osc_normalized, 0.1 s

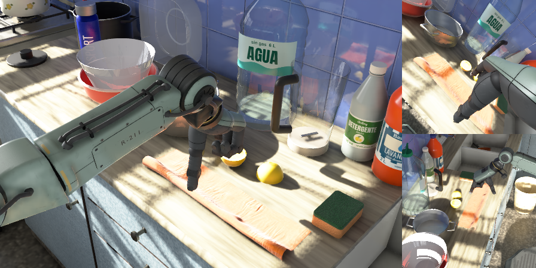R 487 30 104, -4 0 -100, 97 25 -4, 81, tips 20 -13 147, 20 121 150, 8 53 90, -13 48 80. Camera -19 -455 643, 58 59 -55, 71 -70 0

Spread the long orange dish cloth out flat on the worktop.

[-0.008, -0.024, -0.089, 0.000, 0.000, 0.000, -0.40, 0.000, 0.000, 0.000, 0.000, 0.000, 0.000, 0.000, 0.000, 0.000, 0.000, 0.000, 0.000]
